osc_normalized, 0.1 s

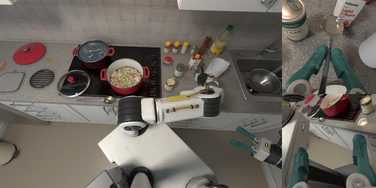R 321 -142 1252, -11 94 -32, 95 0 -32, 72. L 641 186 1033, 53 59 -62, 74 -67 -1, 5. Camera -14 46 1765, 31 35 -89, 74 -67 0

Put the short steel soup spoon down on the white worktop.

[0.000, 0.000, 0.000, 0.000, 0.000, 0.000, -1.00, 0.023, 0.028, -0.115, -0.005, 0.002, -0.010, 1.00]
